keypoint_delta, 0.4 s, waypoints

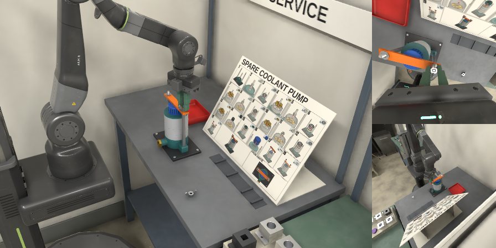R -7 664 1120, 0 100 0, 75 0 -67, 16. Base. Camera 873, 0 55 83, 100 0 0

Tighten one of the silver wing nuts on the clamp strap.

R499499500482501526519501473 B500500500
